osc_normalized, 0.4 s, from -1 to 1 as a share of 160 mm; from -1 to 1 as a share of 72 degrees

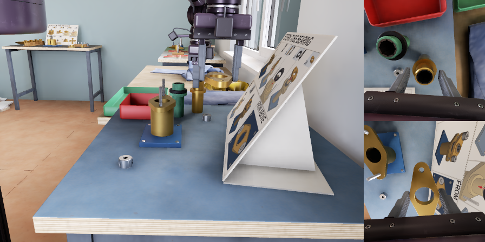R 561 -90 178, -1 0 -100, 100 -3 -1, 59. L 544 236 101, 0 0 -100, 28 96 0, 58. Base. Camera 474 -697 273, 2 95 -31, 100 -1 2

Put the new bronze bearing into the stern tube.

[0.000, 0.000, 0.000, 0.000, 0.000, 0.000, 0.11, 0.001, 0.000, -0.029, 0.000, 0.000, 0.000, -0.05, 0.000, 0.000, 0.000]
